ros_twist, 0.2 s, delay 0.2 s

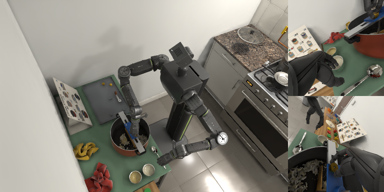R 459 125 176, 0 0 -100, 52 86 0, 3, tips -2 28 105, 26 50 105, 5 37 59, -8 34 53, -18 34 47. L 371 357 123, 0 -24 -97, -100 0 0, 35, tips 13 -15 105, 18 -63 105, 3 -63 105, -10 -64 102, -24 -66 92. Base. Camera 820 720 1620, -33 -49 -81, -88 48 6

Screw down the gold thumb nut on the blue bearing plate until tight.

right_twist: {linear: {x: 0.000, y: 0.000, z: 0.000}, angular: {x: 0.00, y: 0.00, z: 0.00}}
right_gripper: {position: 0.000}
right_thumb: {thumb_x: 0.000, thumb_y: 0.000, thumb_z: 0.000}
right_index: {index_x: 0.000, index_y: 0.000, index_z: 0.000}
right_middle: {middle_x: 0.000, middle_y: 0.000, middle_z: 0.000}
right_ring: {ring_x: 0.000, ring_y: 0.000, ring_z: 0.000}
right_little: {little_x: 0.000, little_y: 0.000, little_z: 0.000}
left_twist: {linear: {x: 0.000, y: 0.000, z: 0.000}, angular: {x: 0.00, y: 0.00, z: 0.00}}
left_gripper: {position: 0.036}
left_thumb: {thumb_x: 0.000, thumb_y: 0.000, thumb_z: 0.000}
left_index: {index_x: 0.000, index_y: 0.000, index_z: 0.000}
left_middle: {middle_x: 0.000, middle_y: 0.000, middle_z: 0.000}
left_ring: {ring_x: 0.000, ring_y: 0.000, ring_z: 0.000}
left_little: {little_x: 0.000, little_y: 0.000, little_z: 0.000}
cmd_vel: {linear: {x: 0.000, y: 0.000}, angular: {z: 0.00}}
